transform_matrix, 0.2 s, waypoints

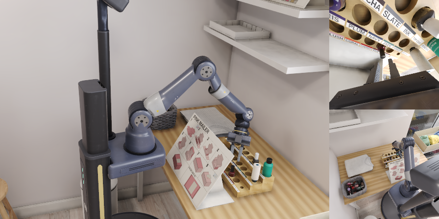R 469 -233 126, -39 -35 -85, 67 -74 0, 26. Base. Camera -482 -1271 1034, 42 80 -44, 89 -45 4
matrix: 0.632 0.671 -0.389 0.469 0.572 -0.742 -0.351 -0.233 -0.523 -0.001 -0.852 0.126; gripper: 0.026
base: 0.000 0.000 0.000

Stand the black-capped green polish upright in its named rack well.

matrix: 0.632 0.670 -0.390 0.470 0.571 -0.742 -0.350 -0.231 -0.524 -0.002 -0.852 0.139
